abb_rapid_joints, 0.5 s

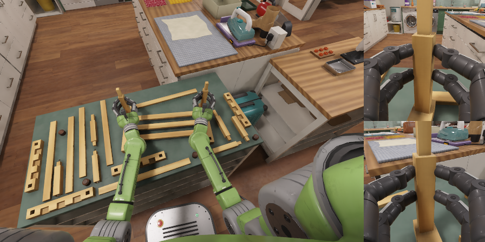R joints -11 -14 15 91 83 37 -12, 614 -226 119, 94 -35 0, -35 -94 0, 19, tips 19 -16 146, 18 19 146, -18 18 146, -18 -17 146. L joints -13 -13 23 80 82 29 -7, 649 170 120, 98 20 0, 20 -98 0, 19, tips 19 16 146, 18 -19 147, -18 -18 147, -18 17 146. Torso joints 692. Base. Camera 101 -13 726, 54 -10 -84, -19 -98 0
T_ROB_R: MoveAbsJ [-11.3,-14.2,15.0,90.7,83.0,36.9,-12.2], vmax, fine, tool0;
T_ROB_R: g_MoveTo 19.0;
T_ROB_R: Set_thumb [18.7,-16.2,146.4];
T_ROB_R: Set_index [18.4,18.8,146.4];
T_ROB_R: Set_middle [-18.4,18.4,146.2];
T_ROB_R: Set_ring [-18.4,-16.8,146.3];
T_ROB_L: MoveAbsJ [-13.4,-13.4,23.3,80.2,82.3,28.6,-7.0], vmax, fine, tool0;
T_ROB_L: g_MoveTo 19.0;
T_ROB_L: Set_thumb [18.9,15.9,146.4];
T_ROB_L: Set_index [18.4,-19.1,146.6];
T_ROB_L: Set_middle [-18.4,-18.4,146.7];
T_ROB_L: Set_ring [-18.4,16.7,145.9];
Set_torso [692.3];
Set_base [0.0,0.0,0.0];

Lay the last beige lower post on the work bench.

T_ROB_R: MoveAbsJ [-8.1,-17.7,18.0,93.1,90.6,28.3,-15.6], vmax, fine, tool0;
T_ROB_R: g_MoveTo 3.3;
T_ROB_R: Set_thumb [18.7,8.1,134.7];
T_ROB_R: Set_index [18.4,-14.8,128.6];
T_ROB_R: Set_middle [-18.4,-15.1,128.4];
T_ROB_R: Set_ring [-18.4,16.2,128.3];
T_ROB_L: MoveAbsJ [-10.2,-17.2,27.9,80.9,89.9,19.6,-10.2], vmax, fine, tool0;
T_ROB_L: g_MoveTo 3.4;
T_ROB_L: Set_thumb [18.8,-9.2,133.8];
T_ROB_L: Set_index [18.4,16.8,127.8];
T_ROB_L: Set_middle [-18.4,16.4,128.0];
T_ROB_L: Set_ring [-18.4,-16.5,128.4];
Set_base [0.1,-0.2,0.0];
